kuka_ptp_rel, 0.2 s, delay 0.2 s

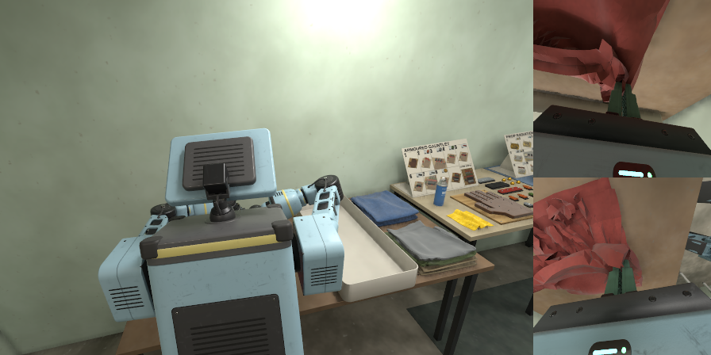R joints 114 28 -108 122 87 -64 -3, 354 -52 144, -2 17 -98, -99 -10 0, 3. L joints 104 10 -98 66 102 -62 -33, 573 -32 143, 3 -38 -93, 100 9 0, 4. Torso joints 470. Base. Camera -546 -102 906, 92 -4 -40, -9 -99 -9

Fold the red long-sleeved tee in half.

R: PTP_REL {A1 -0.07, A2 0.28, A3 -0.33, A4 0.06, A5 -0.24, A6 0.22, A7 -0.18}
R: GRIP(0.8)
L: PTP_REL {A1 -0.23, A2 -0.23, A3 -0.04, A4 -0.55, A5 0.36, A6 0.34, A7 -0.71}
L: GRIP(2.7)
